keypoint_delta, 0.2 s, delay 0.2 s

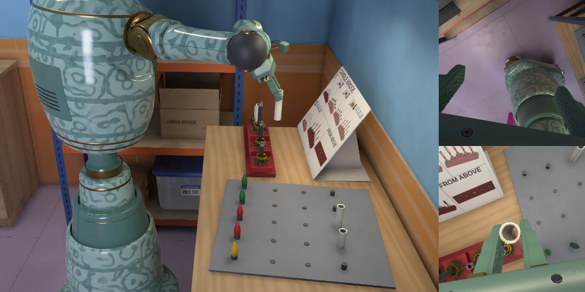R 188 540 1363, 49 87 -10, -19 -1 -98, 21. L -298 638 1892, 0 100 0, 73 0 -69, 110. Base. Camera 849, 1 47 88, 100 -1 0

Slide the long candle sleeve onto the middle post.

R485497569497499511508499522 L500500500 B500500500
